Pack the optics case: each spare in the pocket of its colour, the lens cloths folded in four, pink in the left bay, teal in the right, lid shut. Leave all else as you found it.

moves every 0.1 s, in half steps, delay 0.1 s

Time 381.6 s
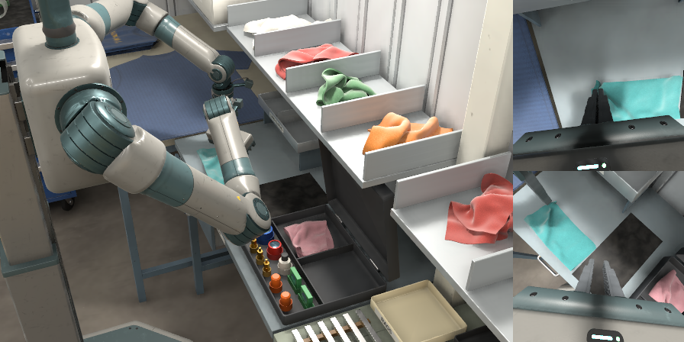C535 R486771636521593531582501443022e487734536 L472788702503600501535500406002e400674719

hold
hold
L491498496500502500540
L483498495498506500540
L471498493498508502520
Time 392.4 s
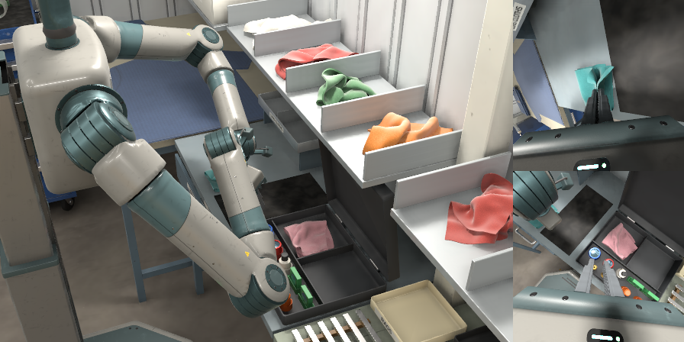C535 R495756575527591533577501436022e495732480 L475787651485581557521559422003e456692682

L496514497508500501500
R498498500 L497518495510500502500
L499518496510500502500
L498514498510500502500
hold
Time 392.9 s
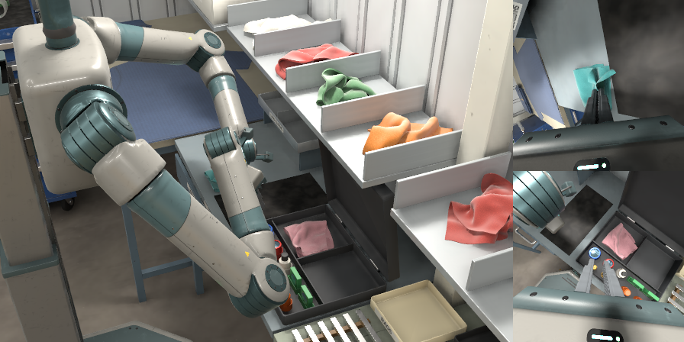C535 R495756575527591533577501436022e495732480 L475790651484578560521563425003e458696678

L498504500
hold
hold
hold
L498498500500500500519
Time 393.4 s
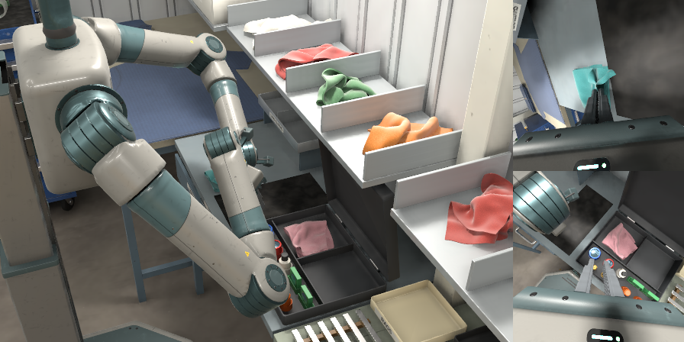C535 R495756575527591533577501436022e495732480 L475791651483577562520564426003e459696677

hold
hold
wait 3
L499496494
L500492490
L502486480
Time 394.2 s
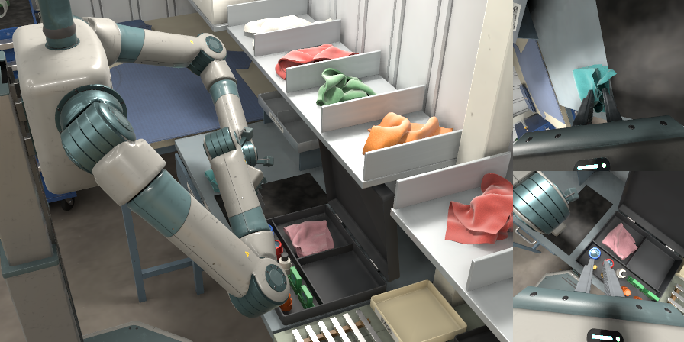C535 R495756575527591533577501436022e495732480 L475791650483577562520564426022e459696676

L500480476e515490486
L501474472498500500500e517486487
L503470472496500497500e520472491
L504462480487500492500e505458519
L502452490476502485500
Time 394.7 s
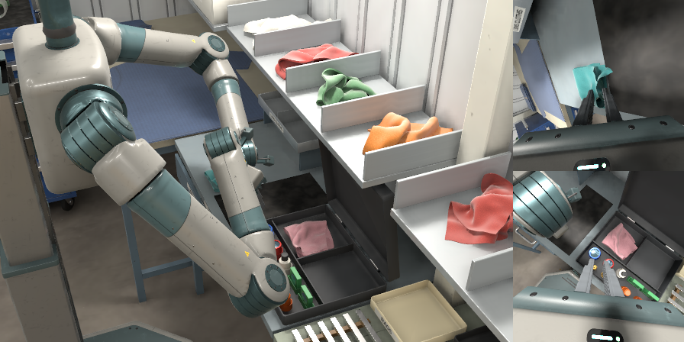C535 R495756575527591533577501436022e495732480 L476787646484577561521563425022e462693675

L499446504467502482500
L498442512462502477500
L499444526462502475500
L503448539464504473500
L506458556469506472500
